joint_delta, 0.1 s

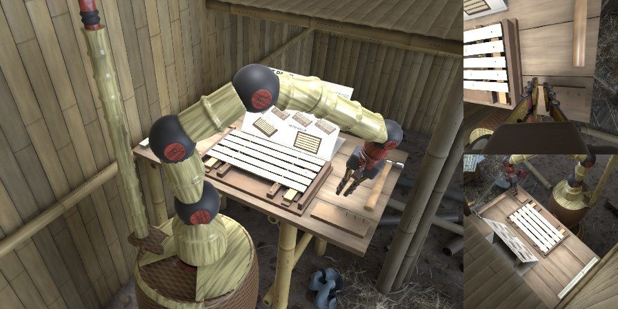R joints 46 -11 62 71 17 67 -53, 430 -301 874, 10 29 -95, 1 -96 -29, 11. Torso joints 63. Base. Camera -522 -485 1713, 66 44 -61, 54 -84 -2

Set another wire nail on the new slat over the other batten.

R526522503486484479482501 B500500500
